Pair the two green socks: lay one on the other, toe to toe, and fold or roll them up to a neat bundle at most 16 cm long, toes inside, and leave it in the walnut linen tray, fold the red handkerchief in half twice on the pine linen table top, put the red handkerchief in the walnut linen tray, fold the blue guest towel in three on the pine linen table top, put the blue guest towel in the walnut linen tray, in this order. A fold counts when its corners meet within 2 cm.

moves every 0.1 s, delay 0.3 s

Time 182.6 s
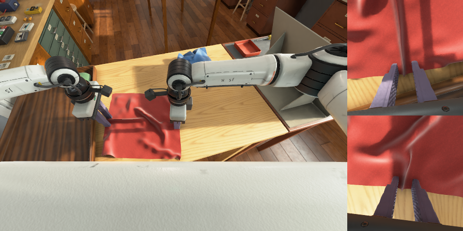C560 R505624313500600502506498600027e576548302 L430625316500600500503500400028e372544269 E500560

hold
R500503500500500500494 L500505500499500500494
hold
hold
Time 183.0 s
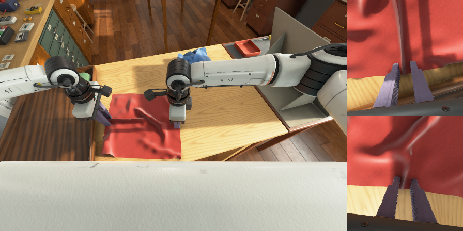C560 R505624313501600502506498600022e575548302 L430625316500600501503501400022e372543269 E500560

hold
R500503500499500500494 L499505499500500500494
hold
hold
hold
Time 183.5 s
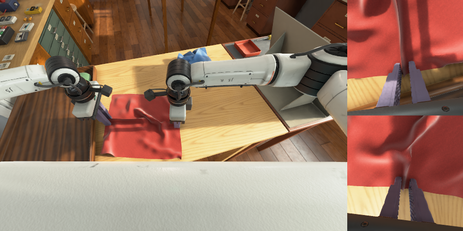C560 R505624313501600502505498600016e575548303 L430625316500600500503500400016e372544270 E500560

R500503500500500500497 L499505499500500500497
hold
hold
hold
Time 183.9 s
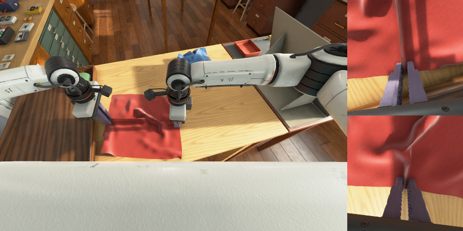C560 R505624313501600502505498600006e575548302 L430625316500600500503500400007e372544269 E500560

R501503500500501500495
hold
hold
hold
hold
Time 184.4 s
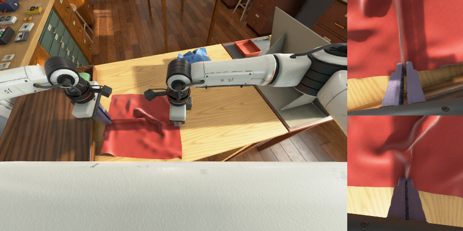C560 R505624313500600502506498600002e576548302 L430625316500600501503501400007e372544269 E500560

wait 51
L499505500499500500505
hold
L499505499500500501509
hold
hold
hold
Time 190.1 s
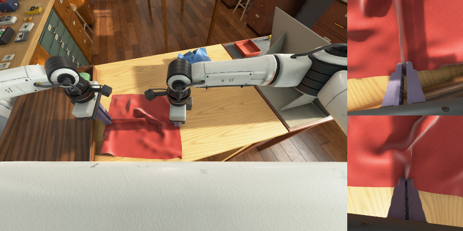C560 R505624313500600502506498600002e576548302 L430625316500600500503500400006e372544269 E500560

L500505499499500500509
Le501498502
hold
hold
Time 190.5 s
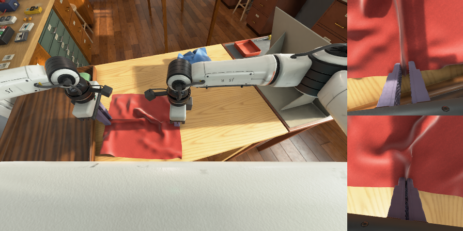C560 R505624313500600502506498600002e576548302 L430624316500600501503501400015e372544269 E500560

L500505498500500500508
hold
hold
hold
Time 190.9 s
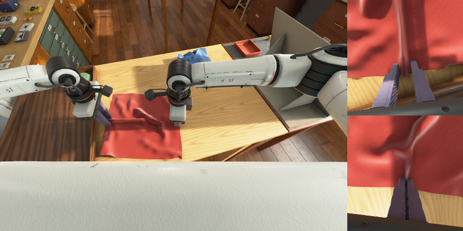C560 R505624313500600502506498600002e576548302 L430625316500600500503500400024e373543270 E500560

L500505498499500500508
hold
hold
hold
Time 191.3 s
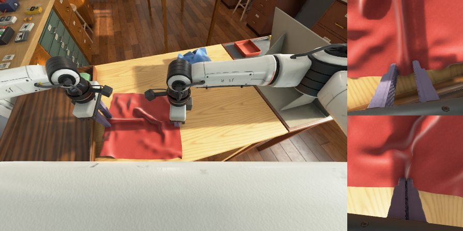C560 R505624313500600502506498600002e576548302 L430625316500600501503501400039e372543270 E500560

L500505498500500500509
hold
hold
hold
L499505499499500500508
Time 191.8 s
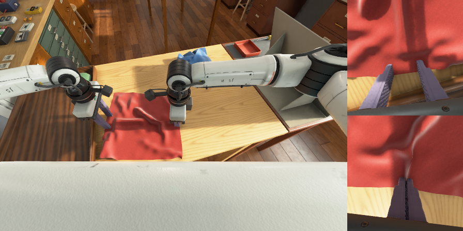C560 R505624313500600502506498600002e576548302 L430625316500600501503501400048e372543270 E500560

hold
hold
hold
hold
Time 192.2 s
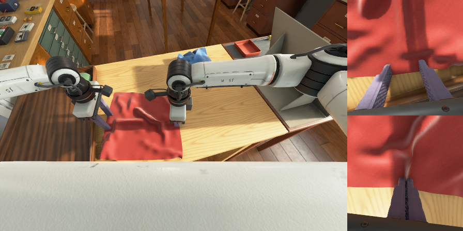C560 R505624313500600502506498600002e576548302 L430625316500600500503500400055e373543270 E500560

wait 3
L500503498
L500500498
L500497499
L501495500
L501495501
